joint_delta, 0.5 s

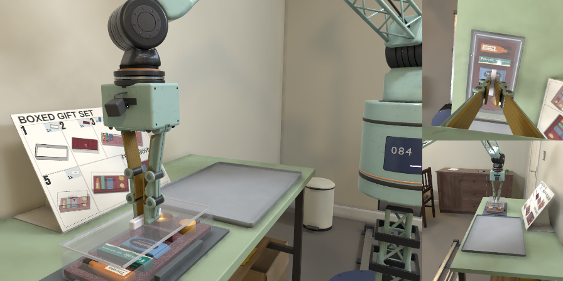R joints 28 62 71 0 47 -28, 888 -449 94, 0 0 -100, 1 -100 0, 13. Torso joints 221. Base. Camera 1323 -53 328, -85 -49 -17, -50 87 -1

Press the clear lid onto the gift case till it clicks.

R500508499499492500487
